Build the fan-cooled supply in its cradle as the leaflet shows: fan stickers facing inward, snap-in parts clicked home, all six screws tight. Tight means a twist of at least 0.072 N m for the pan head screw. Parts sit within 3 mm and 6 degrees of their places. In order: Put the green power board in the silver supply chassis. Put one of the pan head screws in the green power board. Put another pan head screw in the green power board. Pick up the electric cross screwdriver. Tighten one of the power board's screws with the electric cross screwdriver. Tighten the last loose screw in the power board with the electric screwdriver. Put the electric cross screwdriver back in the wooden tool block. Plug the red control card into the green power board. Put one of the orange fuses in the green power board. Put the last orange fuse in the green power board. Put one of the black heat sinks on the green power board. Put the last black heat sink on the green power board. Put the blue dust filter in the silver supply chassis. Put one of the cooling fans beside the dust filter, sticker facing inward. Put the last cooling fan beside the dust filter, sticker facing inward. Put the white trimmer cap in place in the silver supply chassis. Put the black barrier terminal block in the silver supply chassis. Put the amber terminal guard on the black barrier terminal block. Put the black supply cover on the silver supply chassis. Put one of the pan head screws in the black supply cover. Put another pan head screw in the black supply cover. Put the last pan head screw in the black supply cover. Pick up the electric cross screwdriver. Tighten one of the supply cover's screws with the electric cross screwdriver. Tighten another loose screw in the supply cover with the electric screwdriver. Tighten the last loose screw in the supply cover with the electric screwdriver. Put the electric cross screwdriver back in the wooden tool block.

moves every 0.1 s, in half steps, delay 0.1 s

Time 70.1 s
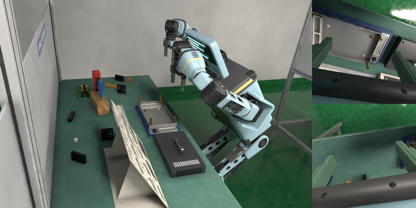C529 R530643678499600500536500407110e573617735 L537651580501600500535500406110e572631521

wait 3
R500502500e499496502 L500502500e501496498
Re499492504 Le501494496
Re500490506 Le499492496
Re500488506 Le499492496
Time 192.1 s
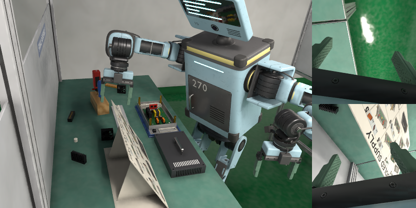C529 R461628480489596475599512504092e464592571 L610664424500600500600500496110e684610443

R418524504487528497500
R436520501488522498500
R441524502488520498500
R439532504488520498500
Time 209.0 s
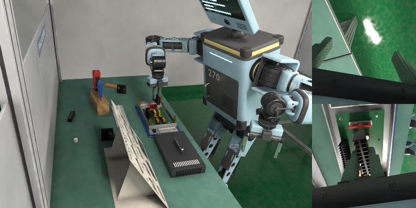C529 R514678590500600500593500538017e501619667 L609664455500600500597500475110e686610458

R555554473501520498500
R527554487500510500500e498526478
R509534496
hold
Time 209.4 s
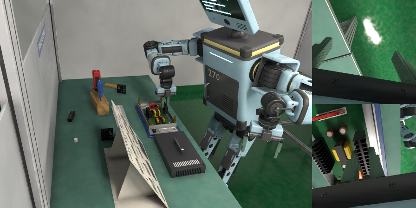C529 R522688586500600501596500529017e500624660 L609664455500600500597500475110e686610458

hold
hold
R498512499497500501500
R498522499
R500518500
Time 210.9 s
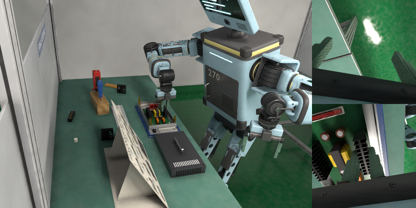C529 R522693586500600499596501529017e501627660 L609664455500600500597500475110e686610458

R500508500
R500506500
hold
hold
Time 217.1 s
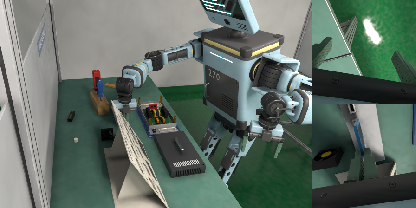C529 R470686539500600500597500523004e504624607 L609664455500600500597500475110e686610458

R534466589501548498500
R539470598501554498500
R541470601501556498500
R543472602501554498500
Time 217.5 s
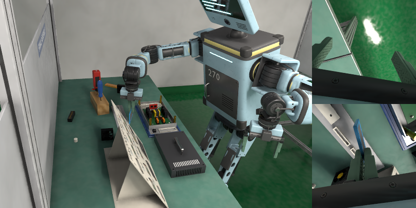C529 R478678560498600499598501482004e497623636 L609664455500600500597500475110e686610458

R541472601502554496500
R541470601502556496500e509484602
R541470601501556498500
R541470601501556498500
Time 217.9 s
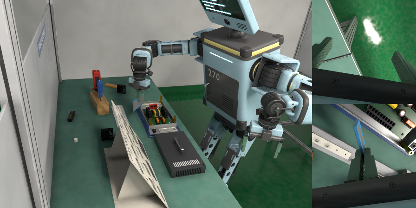C529 R487672582499600500583501445004e499620659 L609664455500600500597500475110e686610458

R539470600501556498500
R541470601501556498500
R539472600501554498500
R538488595501552498500
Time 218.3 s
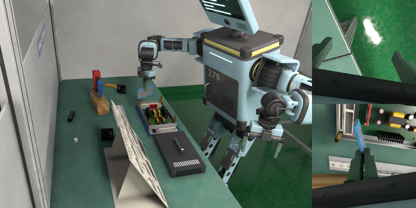C529 R495665604499600500554500416004e507617680 L609664455500600500597500475110e686610458

R534510586501548498500
R525550563501536498500
R516582538500522500500
R508586518500510500500
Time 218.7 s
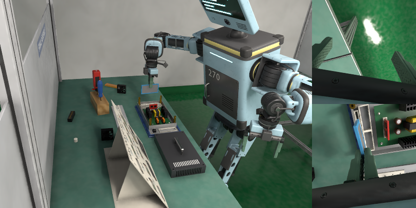C529 R501675617499600500530500405004e517617693 L609664455500600500597500475110e686610458

R502568505
R500540500
R500514500
hold
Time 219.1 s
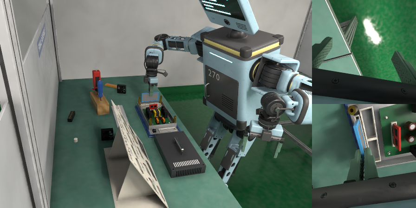C529 R501684618499600500529500404004e518620693 L609664455500600500597500475110e686610458

hold
R501516503
R502528505502500501500
R503522504
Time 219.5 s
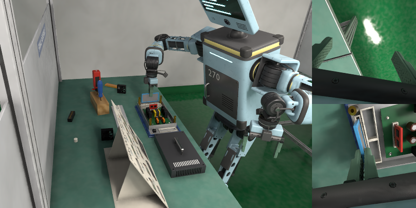C529 R501687619499600500529501404004e518620694 L609664455500600500597500475110e686610458

hold
hold
hold
R500500500
R500502500e498494499
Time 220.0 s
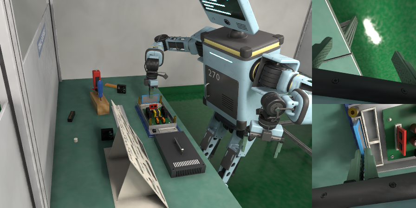C529 R501688619499600501529501404004e518621694 L609664455500600500597500475110e686610458

R500506500
R500508500
R501510498
R500508500
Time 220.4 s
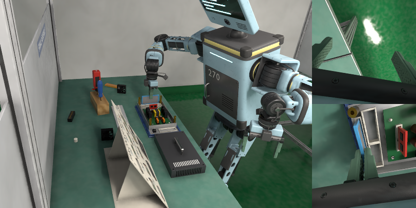C529 R501690619499600501529501404004e517621693 L609664455500600500597500475110e686610458

R500508500
R500508500
R500510500
R500510500
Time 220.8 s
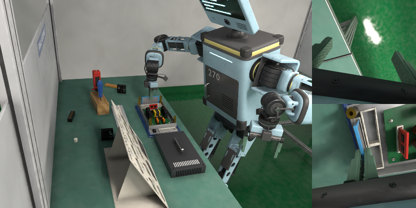C529 R501692619499600501529501404004e517621693 L609664455500600500597500475110e686610458

R500510500
R500508500
R500506500
hold
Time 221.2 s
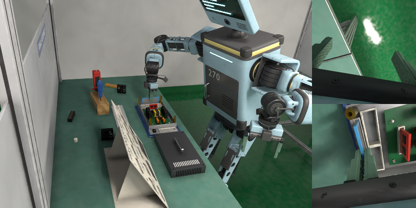C529 R501693619498600501529501404004e517622693 L609664455500600500597500475110e686610458

hold
R500504500500500500514
R500502500500500500508
R500498500
hold
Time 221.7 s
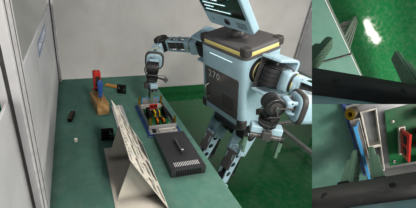C529 R501693619498600501529501404012e517622693 L609664455500600500597500475110e686610458

hold
hold
hold
hold
R500478500500500500524
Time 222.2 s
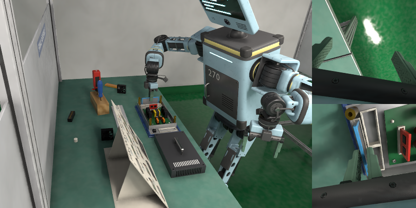C529 R501693619498600501529501404012e517622693 L609664455500600500597500475110e686610458

R496454503
R484444517501504498500
R467448532501508498500
R445466552498514499500
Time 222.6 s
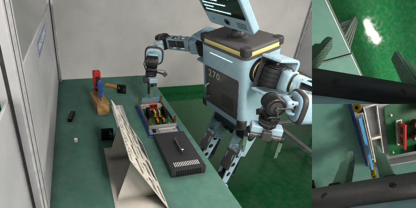C529 R498682622499600501526501403036e519617696 L609664455500600500597500475110e686610458

R430482567498516499500
R424494575500518500500
R422502574500518500500
R422506574500518500500
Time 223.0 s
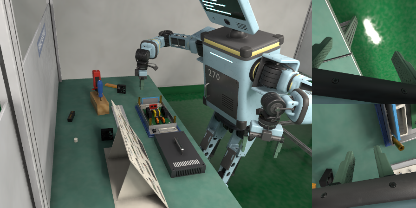C529 R482680638499600500513500401036e525614701 L609664455500600500597500475110e686610458

R422506574500518500500
R422506574500518500500
R425508573500518500500
R425508573502518501500
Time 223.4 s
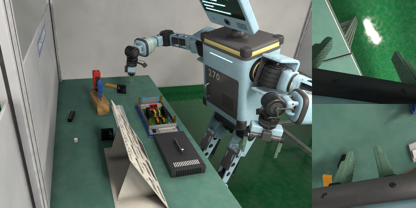C529 R465682654500600500500500400036e525614702 L609664455500600500597500475110e686610458

R426508571502516501500e482502483
R437506559500514500500
R451504544499510502500
R476504524501506503500
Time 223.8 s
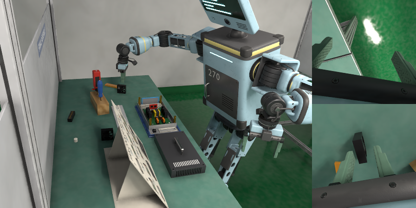C529 R452683667501600499489500401036e522615698 L609664455500600500597500475110e686610458

hold
hold
hold
R499524502
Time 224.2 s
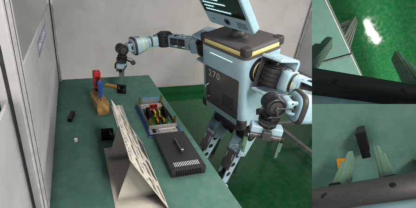C529 R451683668500600500488500401036e522615698 L609664455500600500597500475110e686610458

R498546504501498498500
R498552504
R497544501
R500526500
